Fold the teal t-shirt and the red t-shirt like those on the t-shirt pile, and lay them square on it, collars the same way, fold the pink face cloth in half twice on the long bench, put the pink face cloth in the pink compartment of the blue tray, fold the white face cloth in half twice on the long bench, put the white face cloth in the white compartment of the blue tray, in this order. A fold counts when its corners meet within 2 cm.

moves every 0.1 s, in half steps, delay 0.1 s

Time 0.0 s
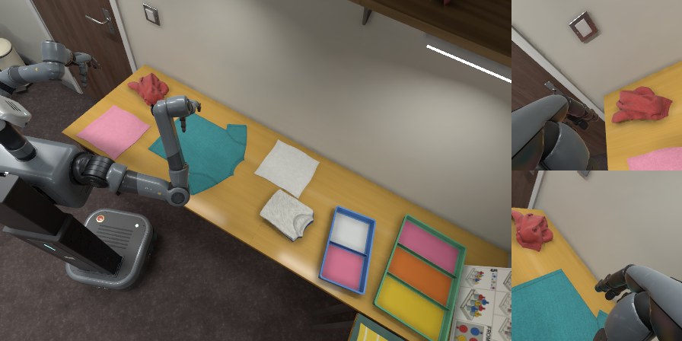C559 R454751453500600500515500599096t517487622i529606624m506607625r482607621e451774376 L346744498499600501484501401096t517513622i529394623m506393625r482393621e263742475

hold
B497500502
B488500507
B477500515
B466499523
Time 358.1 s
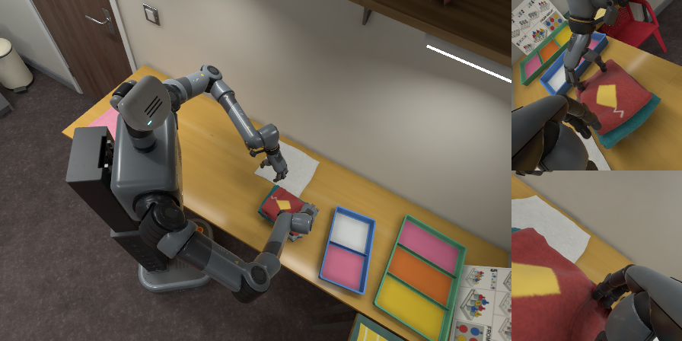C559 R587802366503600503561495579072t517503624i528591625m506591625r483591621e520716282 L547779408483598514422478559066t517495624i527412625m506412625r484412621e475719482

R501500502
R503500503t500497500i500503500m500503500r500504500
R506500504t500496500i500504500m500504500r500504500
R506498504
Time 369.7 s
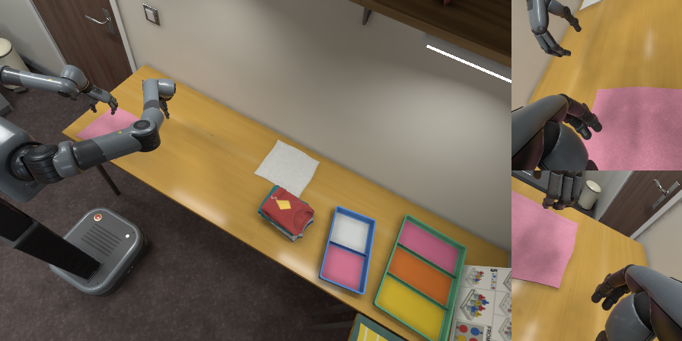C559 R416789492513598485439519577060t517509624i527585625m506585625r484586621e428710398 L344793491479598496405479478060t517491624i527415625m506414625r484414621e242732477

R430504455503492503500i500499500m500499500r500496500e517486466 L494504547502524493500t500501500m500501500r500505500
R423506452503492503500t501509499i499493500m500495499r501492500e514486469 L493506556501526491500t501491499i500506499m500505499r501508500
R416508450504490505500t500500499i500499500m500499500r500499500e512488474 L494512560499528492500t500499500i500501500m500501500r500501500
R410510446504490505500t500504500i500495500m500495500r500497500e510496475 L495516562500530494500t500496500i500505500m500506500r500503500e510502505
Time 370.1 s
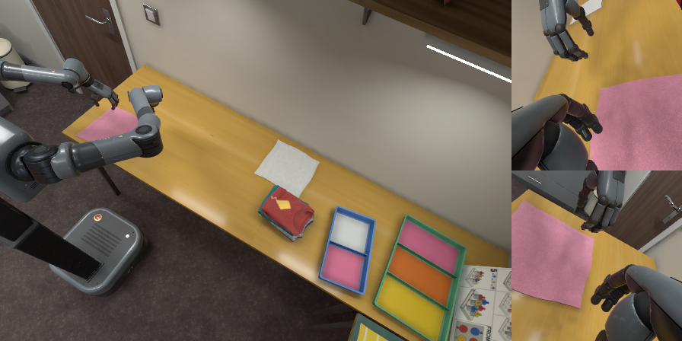C559 R401790482512599489434517574049t517515623i527579625m506582624r484580621e432707391 L343795502484599500401484496051t517485623i527419624m506417624r484420621e242730478

R407514445502490506500t499503500i500495500m500495500r500495500e508504480 L492516558500532494500t500497500i500505500r500505500e517498506
R407512449502490506500t500504500m500491500r500495500 L490510555499530492500t500496500m500509500r500505500e520494508
R406514452504490505500t500504500i500495500m500495500r500495500 L490512548499528492500t500496500i500505500m500505500r500505500
R410510458504490505500t500503500i500495500m500495500r500495500 L494512541500526494500t500497500i500504500m500505500r500505500
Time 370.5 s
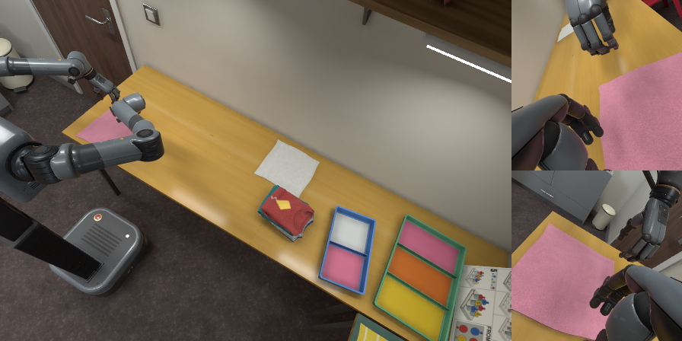C559 R381793471509599492428512569041t517518623i526575625m506575625r485576621e433707387 L342798514490599502402489518042t517482623i526424624m506424625r485424621e246730480

R420508468504490505500t500503500m500496500r500495500 L496512529500520494500t500497500i500504500m500505500r500505500
R427512476503492503500t500503500r500496500 L498514518500516494500t500497500i500504500m500504500r500504500
R426514489501492504500t500501500m500499500 L496516506499514496500t500496500
R423518499501492504500t501510499i500494499m500497500 L496516499499512496500t500493499i500503499m500502499
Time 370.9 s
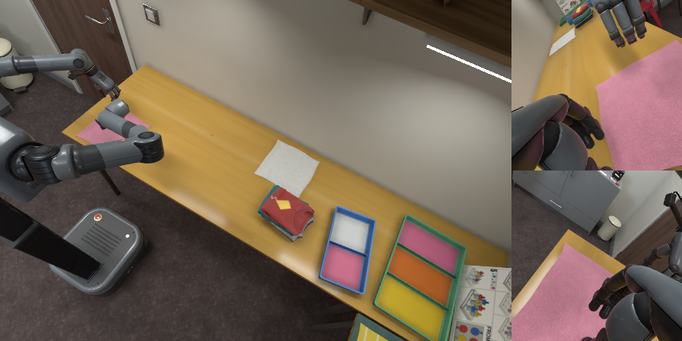C559 R363795464507600495424509564033t517521623i526570625m506571624r485571621e433712388 L341801520495600503406494533033t517479623i526429624m506430625r485429621e250732481

R418522509503492503500t500500501i500499500m500499500 L496516501499510496500t499500500i500500501m500501500
R415526512504492505500t500503500i500499500m500499500e467542548 L498516501499510498500t500497500i500502500m500501500
R416528514504490505500t499498500i500503500m500501500 L499516498499510498500t500501501i500499501m500499501
R416528516503490503500i500502500 L497516499499510496500m500499500
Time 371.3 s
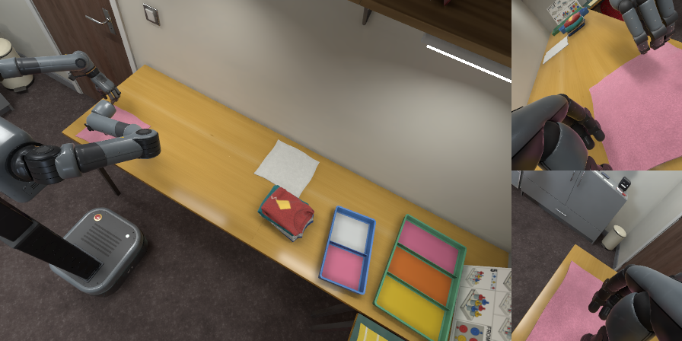C559 R345800466505600497420506559028t517525624i525568624m506569624r485570621e427720397 L341804520497600502409497540028t517475623i526431625m506431624r485430621e252734480

R414526516503492503500t500499500 L496516501499508496500i500499500
R415524518504492505500 L498516501499508498500
R421522518504492505500 L498518501499506498500
R429520515503494503500 L500516500499506498500
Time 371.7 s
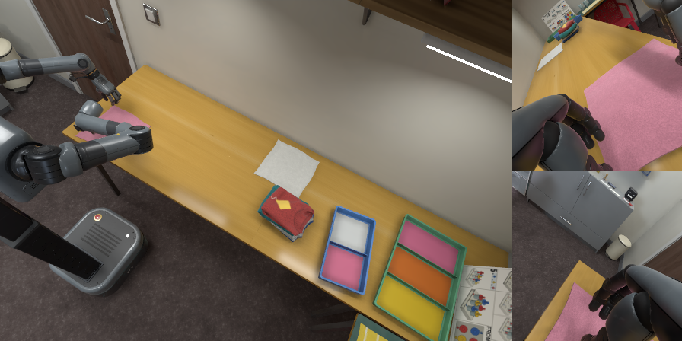C559 R327806470502600499416502554030t517524623i526570624m506570625r485570621e417729407 L340808520499600501411499546030t517476624i526430625m506430624r485430621e254736480

R439518514501496502500 L500514500499506498500
R452516513501496502500 L499510503
R466510512 L498506501500502500500
R480506509503498501500
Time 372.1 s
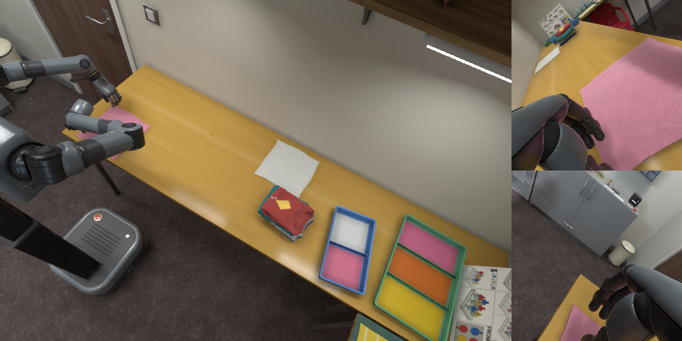C559 R315810473501600500414501551030t517524623i526570624m506570625r485570621e407735414 L340811520501600501413500549030t517476624i526430625m506430624r485430621e256737480

R491502505
hold
hold
L500500500
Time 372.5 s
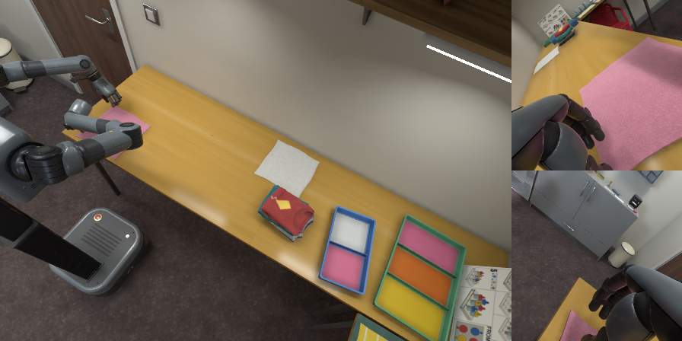C559 R313810474501600500414500550030t517524623i526570624m506570625r485570621e405736415 L340811520501600501413500549030t517476624i526430625m506430624r485430621e256737479

R499504498 L502506499
R499516496 L506516500
R500528494t500501500r500499500e495510498 L508528499t500499500i500501500m500501500r500501500
R502536495t500505500i500498500m500498500 L511534500
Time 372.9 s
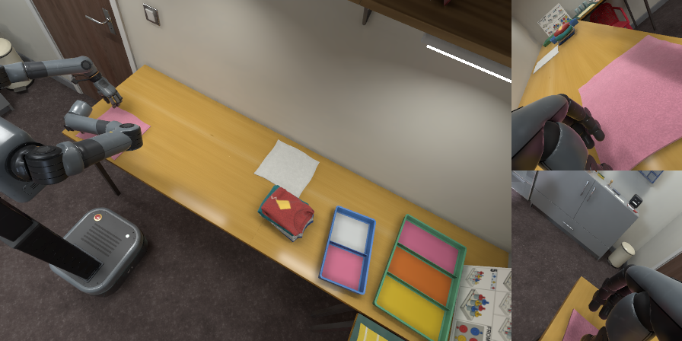C559 R313812474501600500414500550030t517524623i526570624m506570625r485570621e405737414 L341813520501600501413500549030t517476624i526430625m506430624r485430621e258738479

R502536495t500501500i500501500m500499500 L509534501
R501528497t500499500i500499500 L504526501
R500518500 L500518500
R498514501 L499512498500500500500
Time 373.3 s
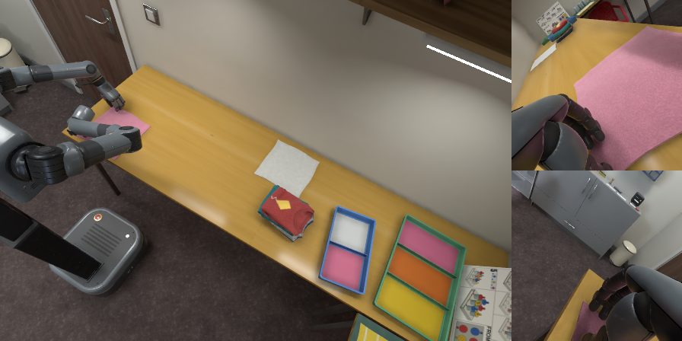C559 R313819473501600500414500550028t517525623i526569624m506569625r485569621e403740414 L342820520501600501413500549028t517475624i526431625m506431624r485431621e262741478

R500514500 L501510497
R500510500 L500510500
R502510499t500502500r500497500 L499510503t500497499i500501500r500503500
R501510497t501513497i500494499m500497499r501494500 L501510502t501491498i500504499m500501500r501506500
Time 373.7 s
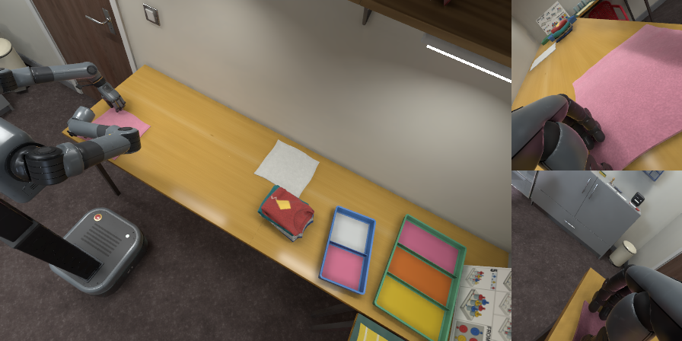C559 R313820473501600501414500550028t517524623i525568624m506568624r485569621e402741414 L342821520501600501413500549027t517476624i525432624m506432624r485431621e263742478

R503510497t503525493i499488497m500493498 Lt501481495i499509498m500504499
R507510495t504535486i498481494m500490497 L501510502t503472490i499515496m500507498
R508508497t504528487i499484494m500490497r500497500 L500508500t504470486i499518494m500509497r500502500
R508506497t503520490i499486495m500492498r500497500 L500506500t503479490i499514495m500508498r500503500
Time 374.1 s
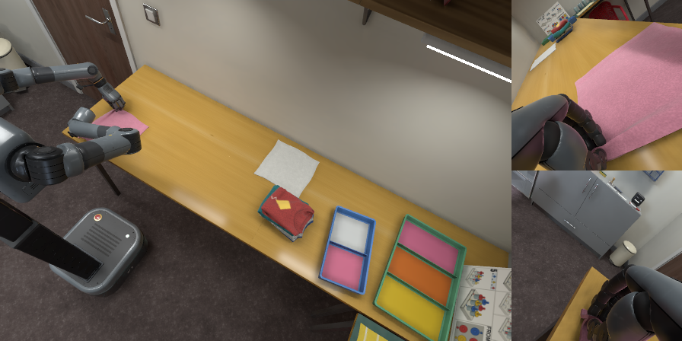C559 R313821473500600501414500550001t518543619i525559622m506561622r486563621e403741413 L343821520501600500413501549002t518457619i525440622m506437622r486437621e264742478

R507506495i499485495r500497500 L502506499t503480490i499515495m500507498
R509506495t503521490i499484494m500493498r500497500 L503506497t503480490r500503500
R509508495t503522489i499483494m500492498r500496500 L505508496t503478489i499517494m500507498r500503500
R509508495i499482494 L506508498i499518493m500507498r500503500
